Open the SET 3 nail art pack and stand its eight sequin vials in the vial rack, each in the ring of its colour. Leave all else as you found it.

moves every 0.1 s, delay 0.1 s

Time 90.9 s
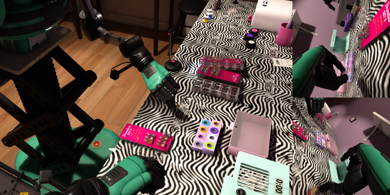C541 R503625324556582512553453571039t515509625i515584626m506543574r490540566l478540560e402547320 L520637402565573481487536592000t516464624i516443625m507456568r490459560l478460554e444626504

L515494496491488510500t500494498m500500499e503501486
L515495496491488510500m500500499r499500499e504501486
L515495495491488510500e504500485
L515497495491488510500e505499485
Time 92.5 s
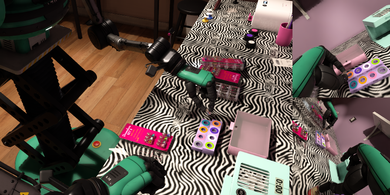C541 R503625324556582512553453571039t515509625i515584626m506543574r490540566l478540560e402547320 L545635394531589468413541529000t516463624i516443626m507456565r490458557l479459552e458622483

L511501497491488511500e511494492
L511501497491488510500e511494493
L510501498491488510500e510494494
L508502499491488510500e510495495
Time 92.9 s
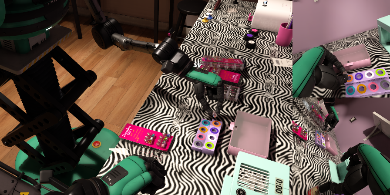C541 R503625324556582512553453571039t515509625i515584626m506543574r490540566l478540560e402547320 L549636393524589460405529508000t516463624i516443626m507456565r490458557l479459552e463620480

L507502500491488510500e509495497
L506503500491488510500e509495498
L504503500491488510500e508495498
L502504501491488510500e507496499
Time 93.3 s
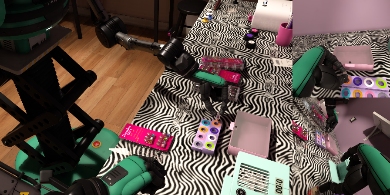C541 R503625324556582512553453571039t515509625i515584626m506543574r490540566l478540560e402547320 L552637392519586452402515488000t516463624i516443626m507456565r490458557l479459552e466617479

L501504501492490509500e507497501
L500504501494493507500e508497503
L500505501497496504500e507497504
L500505500
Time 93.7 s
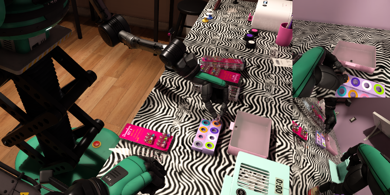C541 R503625324556582512553453571039t515509625i515584626m506543574r490540566l478540560e402547320 L552638392516583446403503476000t516463624i516443626m507456565r490458557l479459552e469617479

L500503500e504499503
hold
hold
hold
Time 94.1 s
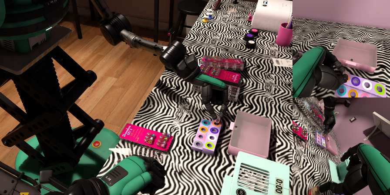C541 R503625324556582512553453571039t515509625i515584626m506543574r490540566l478540560e402547320 L552640392516583446403503476000t516463624i516443626m507456565r490458557l479459552e470616481

L499501500t499494498i501507497
L498503499e504498503
L499504499
L500504500e507497505
L499505500
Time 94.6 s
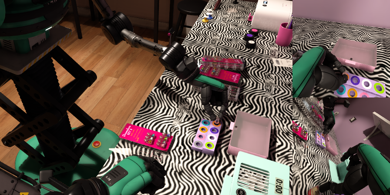C541 R503625324556582512553453571039t515509625i515584626m506543574r490540566l478540560e402547320 L551641392516583446403503476000t515464624i516444625m507456565r490458557l479459552e472615482

L499505500e506497505
L500504500
L500503501e506497505
Lt501493498i501506498
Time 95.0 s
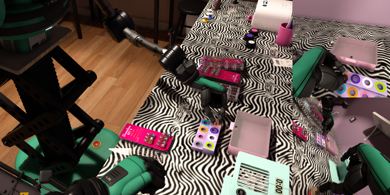C541 R503625324556582512553453571039t515509625i515584626m506543574r490540566l478540560e402547320 L551643392516583446403503476000t515464624i516444625m507456565r490458557l479459552e474614484

hold
hold
hold
hold
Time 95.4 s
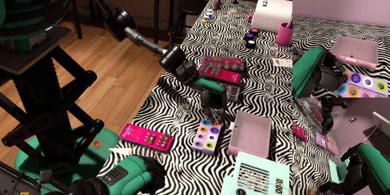C541 R503625324556582512553453571039t515509625i515584626m506543574r490540566l478540560e402547320 L551643392516583446403503476000t515464624i516444625m507456565r490458557l479459552e474614485

L500499500
hold
hold
L500499500t501496499i501503499
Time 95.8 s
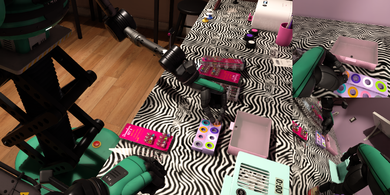C541 R503625324556582512553453571039t515509625i515584626m506543574r490540566l478540560e402547320 L551643392516583446403503476000t515464624i516444625m507456565r490458557l479459552e474614484

Lt499500500i500501500
Lt500501500i500499500
Lt500502500i500499500
Lt500502500i499498500
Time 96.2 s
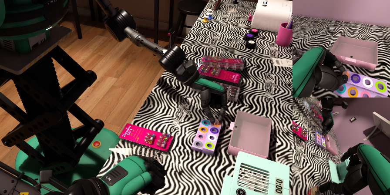C541 R503625324556582512553453571039t515509625i515584626m506543574r490540566l478540560e402547320 L551643392516583446403503476001t515465624i516443625m507456565r490458557l479459552e474614484

Lt500503500i499497500
Lt500503500i499496500
Lt500503500m500499503r500500503l500501502
Li499497500m500500504r500500504l500502505
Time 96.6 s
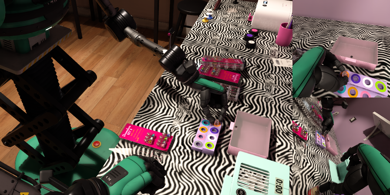C541 R503625324556582512553453571039t515509625i515584626m506543574r490540566l478540560e402547320 L551643392516583446403503476006t515468624i516440625m507456565r490458557l479459552e474614484

Li500498500r500501503
Lm499500502r500500502l500500503
Lm499500502r500500502l500500502
Lm500500502r500500502
Lm500500502r500500502l501500502
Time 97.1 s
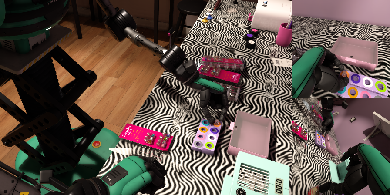C541 R503625324556582512553453571039t515509625i515584626m506543574r490540566l478540560e402547320 L551643392516583446403503476009t515470624i516436625m506456570r490458562l478461558e474614484

Lm500500502r500500502
L500498500m500500502
L500496500m500500502r500501501l500500501e505497502
L500493500m500500502r500501501
L499490500m500500502e509495504
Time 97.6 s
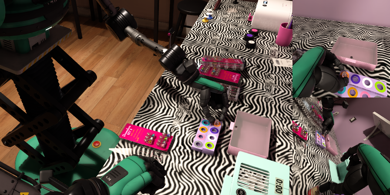C541 R503625324556582512553453571039t515509625i515584626m506543574r490540566l478540560e402547320 L551642392516583446403503476009t515470624i516436625m506456573r490459565l479461560e475613485

L498487500501502499500r500501501
L499486500502505498500
L497487498504508496500
L496492498506512494500
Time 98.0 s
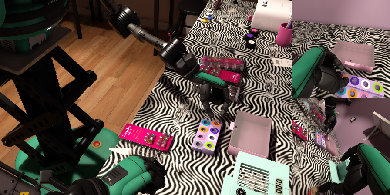C541 R503625324556582512553453571039t515509625i515584626m506543574r490540566l478540560e402547320 L551637392515583447402506480009t515470624i516436625m506456574r490460566l479461560e478612487

L493495498507514493500
L492497498507515492500
L491497497507515492500
L489497497507515492500
